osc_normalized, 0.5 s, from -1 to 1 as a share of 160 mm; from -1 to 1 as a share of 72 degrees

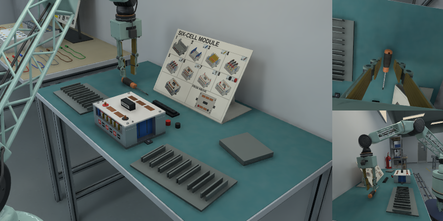R 658 -782 75, -1 1 -100, 4 -100 -1, 46. Camera -680 3 668, 71 -53 -46, -60 -80 0

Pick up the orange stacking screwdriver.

[0.003, 0.003, -0.061, 0.003, 0.002, 0.000, 0.47]
